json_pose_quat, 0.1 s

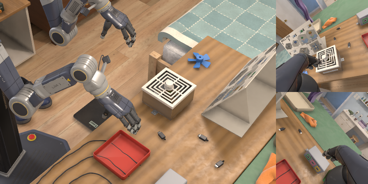R 596 -160 292, 0 -1 -100, 100 0 0, 96, tips 15 -12 123, 21 106 124, 4 106 125, -13 107 122, -28 104 102. L 426 209 292, 0 -1 -100, -100 0 0, 96, tips 15 12 123, 21 -106 124, 4 -106 125, -13 -107 122, -28 -104 102. Base. Camera 968 -1053 1465, -23 64 -73, 93 36 2
{"right": {"position": [0.596, -0.160, 0.292], "rotation": [0.003, 0.707, 0.707, -0.005], "gripper": 0.096, "thumb": [0.015, -0.012, 0.123], "index": [0.021, 0.106, 0.124], "middle": [0.004, 0.106, 0.125], "ring": [-0.013, 0.107, 0.122], "little": [-0.028, 0.104, 0.102]}, "left": {"position": [0.426, 0.209, 0.292], "rotation": [0.004, 0.708, -0.706, 0.003], "gripper": 0.096, "thumb": [0.015, 0.012, 0.123], "index": [0.021, -0.106, 0.124], "middle": [0.004, -0.106, 0.125], "ring": [-0.013, -0.107, 0.122], "little": [-0.028, -0.104, 0.102]}, "base": [0.000, 0.000, 0.000]}

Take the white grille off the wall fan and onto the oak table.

{"right": {"position": [0.590, -0.171, 0.294], "rotation": [0.001, 0.708, 0.706, 0.001]}, "left": {"position": [0.419, 0.199, 0.297], "rotation": [-0.003, 0.707, -0.707, 0.002]}, "base": [0.041, 0.037, -0.087]}
